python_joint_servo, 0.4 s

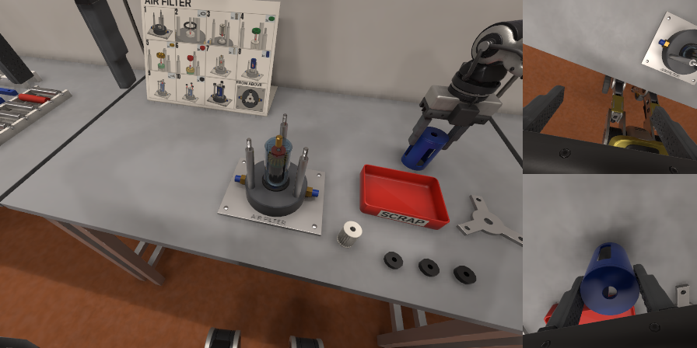R joints 90 48 -94 68 -88 86 -151, 540 -351 77, 0 0 -100, -15 -99 0, 59. L joints -16 134 43 114 -44 89 -134, 331 229 314, 0 0 -100, 0 -100 0, 110. Torso joints 405. Base. Head 5 50. Camera 117 7 423, 64 6 -77, 9 -100 0
right.servo_j([1.566, 0.841, -1.645, 1.192, -1.544, 1.499, -2.640])
right.gripper.move(0.059)
left.servo_j([-0.271, 2.334, 0.748, 1.984, -0.764, 1.557, -2.337])
left.gripper.move(0.110)
torso.move(0.405)
base.move(0.000, 0.000, 0.000)
head.move(0.086, 0.873)

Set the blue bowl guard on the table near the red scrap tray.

right.servo_j([1.560, 0.835, -1.645, 1.185, -1.545, 1.493, -2.642])
right.gripper.move(0.055)
head.move(0.086, 0.871)
